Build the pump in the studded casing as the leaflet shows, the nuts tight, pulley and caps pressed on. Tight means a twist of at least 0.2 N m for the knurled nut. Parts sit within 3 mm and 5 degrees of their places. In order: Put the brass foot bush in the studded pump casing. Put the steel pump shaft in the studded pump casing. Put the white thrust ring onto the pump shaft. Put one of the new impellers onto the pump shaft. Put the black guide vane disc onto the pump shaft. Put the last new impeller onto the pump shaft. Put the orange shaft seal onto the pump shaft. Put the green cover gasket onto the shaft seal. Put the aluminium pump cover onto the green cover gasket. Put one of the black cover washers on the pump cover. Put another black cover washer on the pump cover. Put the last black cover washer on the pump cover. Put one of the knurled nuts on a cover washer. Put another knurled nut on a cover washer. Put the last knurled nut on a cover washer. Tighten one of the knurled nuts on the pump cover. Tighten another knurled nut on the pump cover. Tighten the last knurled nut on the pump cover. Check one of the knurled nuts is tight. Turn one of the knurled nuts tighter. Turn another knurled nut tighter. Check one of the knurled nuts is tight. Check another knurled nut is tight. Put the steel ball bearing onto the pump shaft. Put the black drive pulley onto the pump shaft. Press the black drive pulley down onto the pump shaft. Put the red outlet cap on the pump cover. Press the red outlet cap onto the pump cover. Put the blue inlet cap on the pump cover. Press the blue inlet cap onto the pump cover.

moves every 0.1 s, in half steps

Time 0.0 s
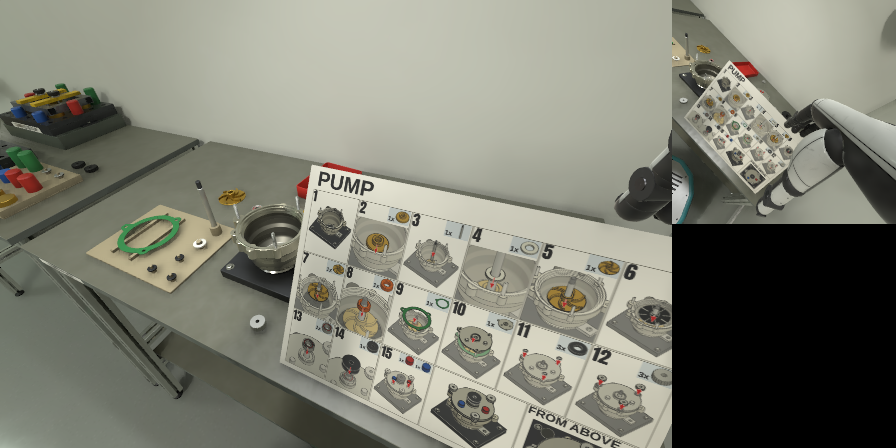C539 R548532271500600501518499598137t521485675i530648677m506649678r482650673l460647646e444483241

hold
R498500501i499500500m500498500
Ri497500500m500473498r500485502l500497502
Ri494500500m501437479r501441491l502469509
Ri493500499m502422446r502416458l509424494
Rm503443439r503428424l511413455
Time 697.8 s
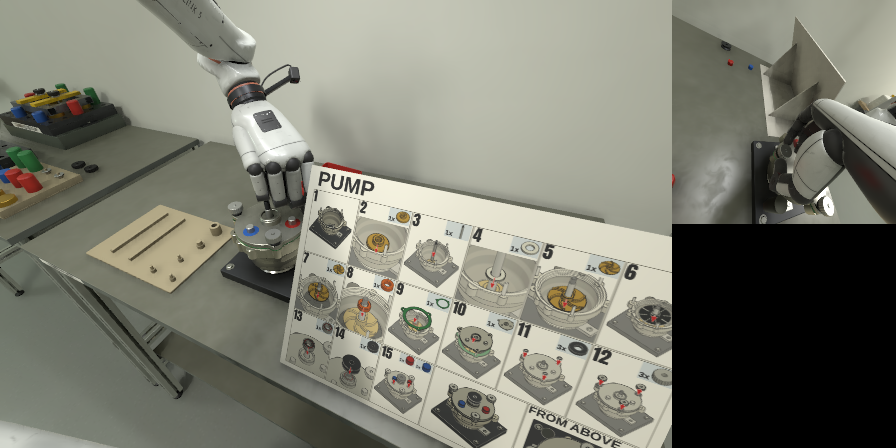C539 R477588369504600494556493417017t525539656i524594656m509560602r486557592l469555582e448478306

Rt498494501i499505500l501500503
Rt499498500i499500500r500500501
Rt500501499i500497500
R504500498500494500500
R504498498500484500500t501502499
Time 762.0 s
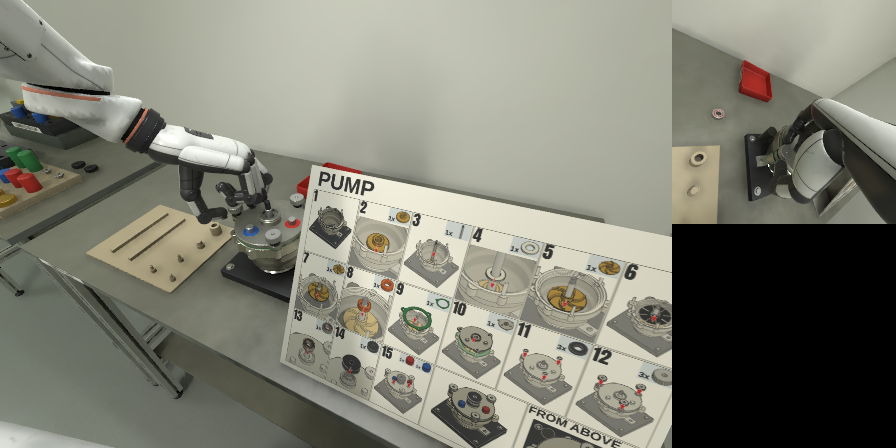C539 R452588365510599494588494547019t524538654i524595656m509562605r486557594l470556584e437457274

Ri500496500
Rt500503500i500495500
Rt500497500i500495500
Rt500497500i501495500
Ri501495500
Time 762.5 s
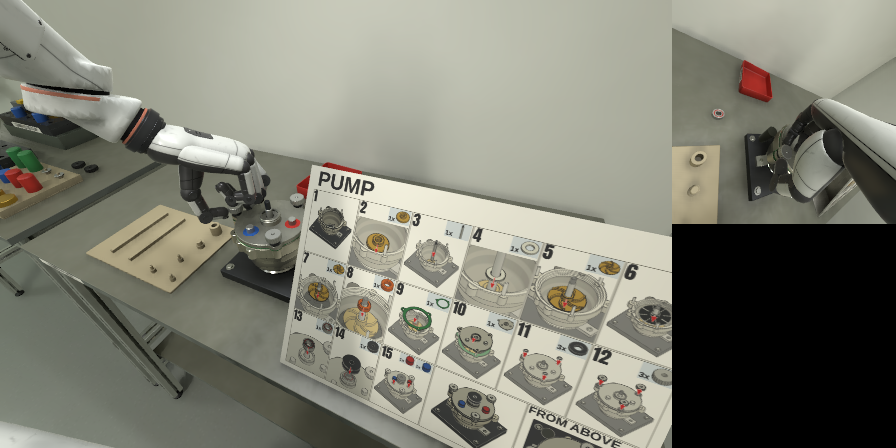C539 R452588365510599494588494547015t524539655i525587656m509562605r486557594l470556584e437457274

Ri501495500
Rt501503499i500499499
Rt501509498i501495497m500500497r500500498l501500498
Rt501514495i501490494m500499495r500500496l501501496
Rt501517494i502486493r500500496
Rm500500495r500500496l501501496
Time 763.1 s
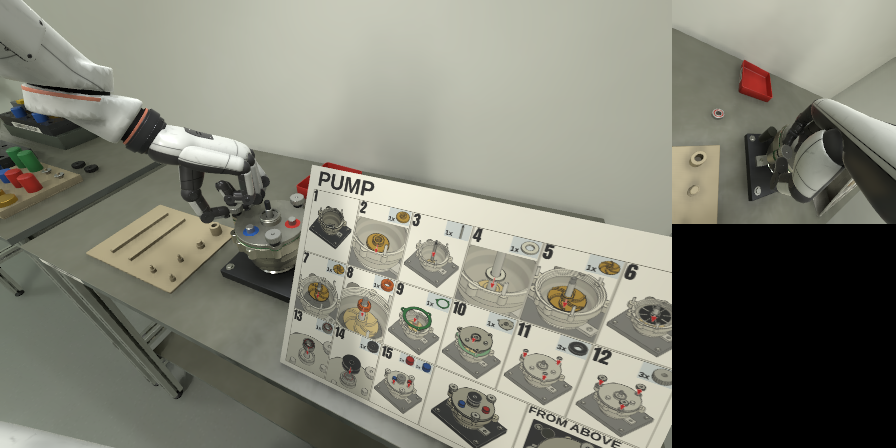C539 R452588365510599494588494547009t524543654i525585656m509561601r486557590l470556581e437457274

Rt502516494i503485493m500500495r500500496l500501497
Rr500501496l500501497
Rm500500496r500501496l500501497
Rt501514495i502486494m500500496r500501496l500501497
Rt500509497i501491496m500500496r500501496l500501497
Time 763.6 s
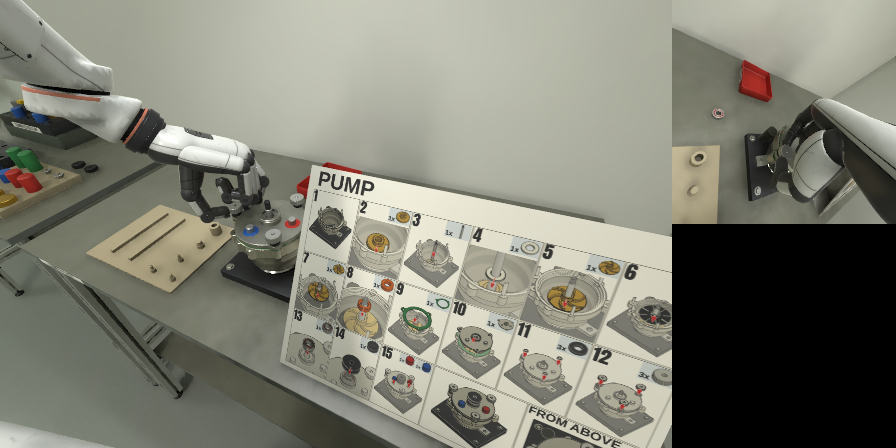C539 R452588365510599494588494547009t525543654i526585656m509562594r486558584l470558576e437457274

Rt500506498i501493497m500500496r500501496l500501497
Rm500501497r500501497l500501497
R503498496500506500500m500501497r500502497
R503498496500514500500m500502498
R503498496500520500500t501508497r499502499
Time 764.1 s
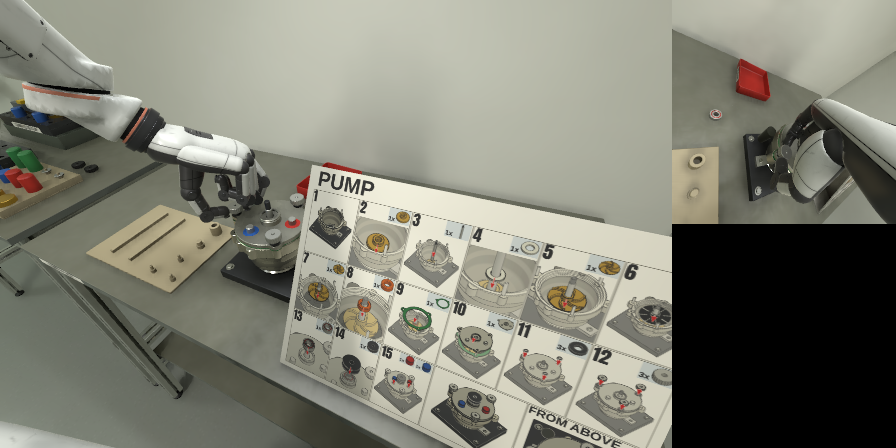C539 R452588365510599493590494543011t524542654i525585656m509563589r486560579l469559572e436457275

R501498497500524500500t501510497i502491496
R501498497500522500500t501512496i502490495
R501498497500518500500t502513495i502488495
Rt503514494i502488494
Rt503516494i502486494
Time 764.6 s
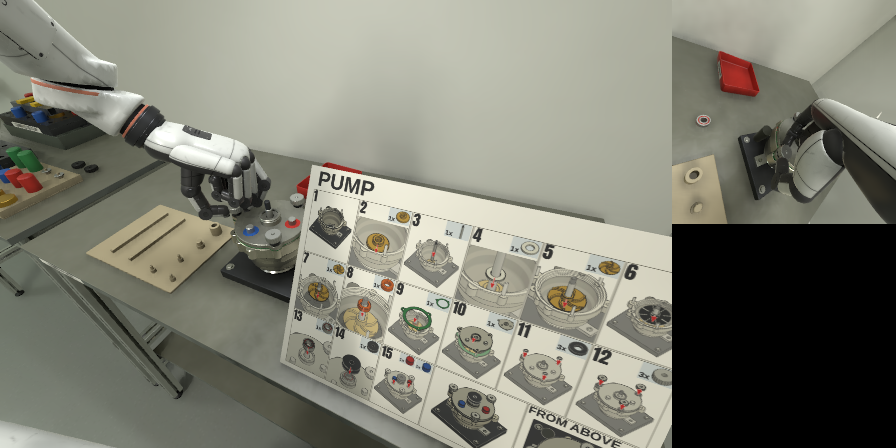C539 R452588364509599492596493526010t523543654i526584656m509564589r485561579l469559572e435459279

hold
R502498499t504517493i503485493
R502498499500502500500
R501498497500506500500
R502498499501512502500
R502498499501520502500
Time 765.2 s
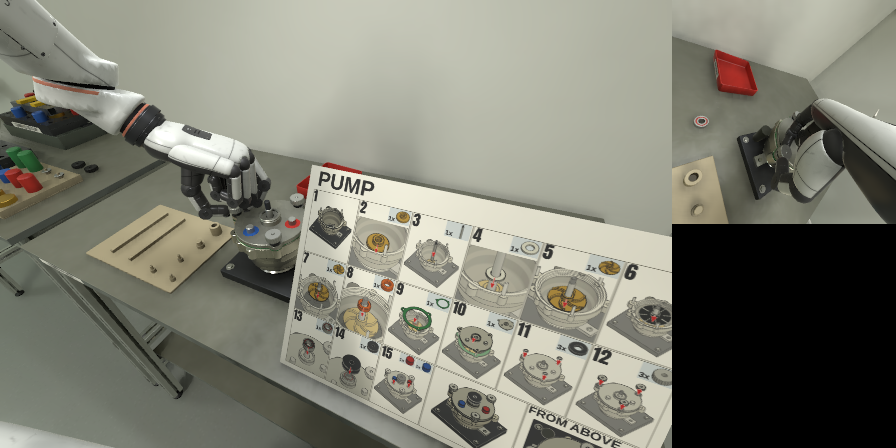C539 R452588364508599491597494522009t523543654i527584656m509564589r485561579l469559572e435460280

R501498497500524500500
R502498499500522500500
R502498499500516500500
hold
hold
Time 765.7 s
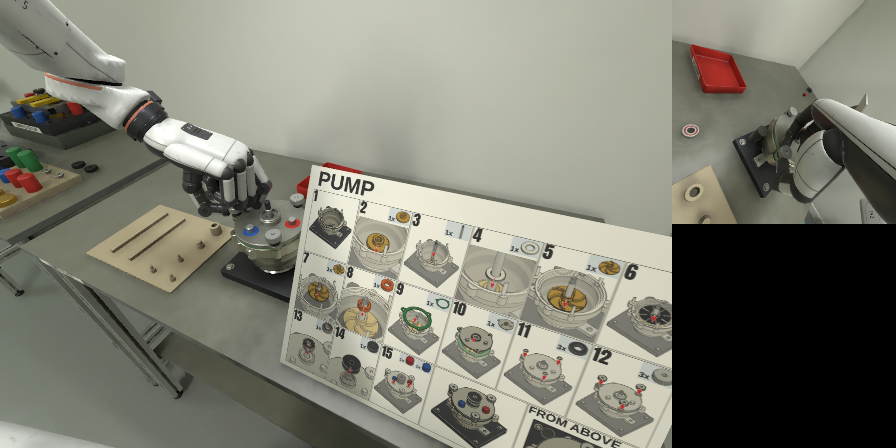C539 R451588364507599491600493506009t521544654i527584656m509564589r485561579l469559572e434462284

R501498497500502500500t505513495i501489495
Rt501505499i500496499
Rt500499500i500501500
Rt500499500
R503500496t501498499i500502499
Rt501498500
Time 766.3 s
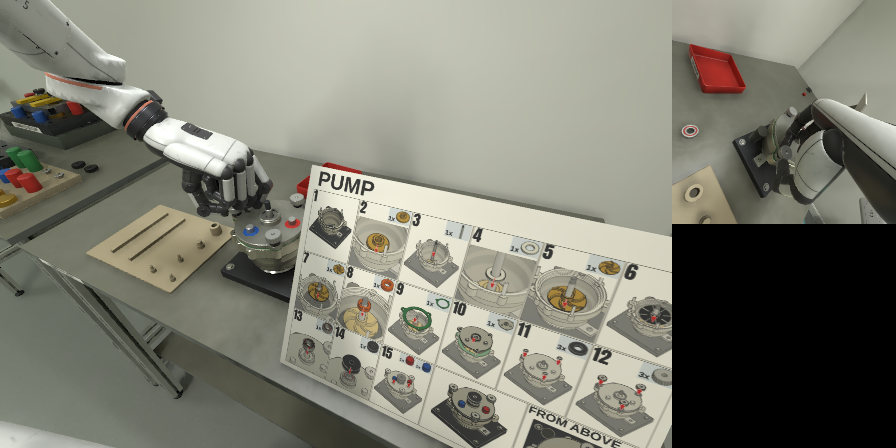C539 R451588364507599490600493506012t520541654i527586656m509564589r485561579l469559572e434462284

Rt501494501i499507500m500499503r500499502l500499502
Rt502494501i499509500m500499508
Rt502497500i498507501m500497511r500497508l501497507
Rt502502499m500498510r500498505l501498504
Rm500500508r501496506l501498508
